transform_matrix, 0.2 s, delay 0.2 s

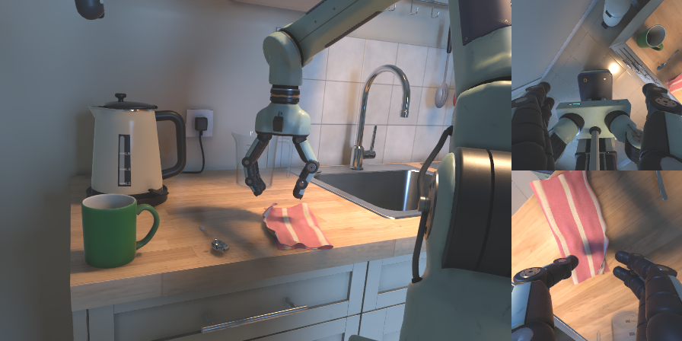R 388 -602 71, -1 0 -100, 99 10 -1, 62, tips 0 -43 177, 15 41 178, -15 41 178. L 448 -42 356, 0 0 -100, 0 -100 0, 152, tips 0 92 177, 15 -91 178, -15 -91 178. Camera 160 179 290, 33 -92 -23, -93 -35 6
right matrix: -0.104 0.995 -0.005 0.388 0.995 0.104 -0.004 -0.602 -0.004 -0.006 -1.000 0.071; gripper: 0.062; thumb: 0.000 -0.043 0.177; index: 0.015 0.041 0.178; middle: -0.015 0.041 0.178
left matrix: 1.000 0.000 0.000 0.448 0.000 -1.000 0.001 -0.042 0.000 -0.001 -1.000 0.356; gripper: 0.152; thumb: 0.000 0.092 0.177; index: 0.015 -0.091 0.178; middle: -0.015 -0.091 0.178

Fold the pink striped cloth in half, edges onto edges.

right matrix: -0.191 0.980 0.055 0.378 0.982 0.191 0.013 -0.617 0.003 0.056 -0.998 0.067; gripper: 0.050; thumb: 0.000 -0.035 0.177; index: 0.015 0.034 0.178; middle: -0.015 0.035 0.179
left matrix: 1.000 0.000 0.000 0.448 0.000 -1.000 0.000 -0.042 0.000 0.000 -1.000 0.356
